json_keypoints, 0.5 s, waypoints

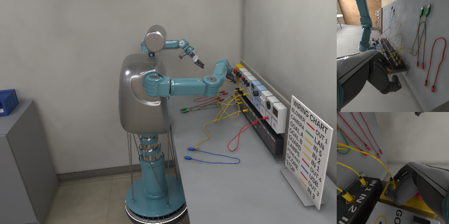R 610 132 178, 64 1 -77, -2 100 0, 1, tips 22 35 105, 19 57 107, 7 45 62. L 437 345 231, 67 1 -74, 0 100 0, 11, tips 18 -28 106, 17 -66 108, 7 -43 74. Base. Camera 78 -1735 921, 3 90 -44, 99 -8 -9
{"right": {"points": [533.5, 130.7, 270.3, 609.9, 121.8, 177.6, 609.5, 143.0, 177.6], "thumb": [22.0, 34.9, 104.8], "index": [18.6, 57.4, 106.6], "middle": [6.5, 44.7, 62.0]}, "left": {"points": [356.7, 344.2, 319.8, 437.1, 360.6, 230.9, 437.3, 329.4, 230.8], "thumb": [17.5, -28.2, 106.2], "index": [17.4, -65.6, 108.0], "middle": [6.6, -43.2, 74.2]}, "base": [0.0, 0.0, 0.000]}

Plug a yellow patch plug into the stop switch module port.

{"right": {"points": [546.2, 128.4, 269.0, 622.6, 118.8, 176.5, 622.4, 139.3, 176.4], "thumb": [18.8, 49.7, 97.4], "index": [21.9, 43.8, 99.2], "middle": [6.5, 45.2, 61.5]}, "left": {"points": [358.8, 344.4, 319.0, 439.1, 360.8, 229.9, 439.2, 329.5, 229.8], "thumb": [17.7, -28.2, 106.2], "index": [17.3, -65.4, 108.0], "middle": [6.6, -43.2, 74.4]}, "base": [-0.1, 0.0, 0.000]}
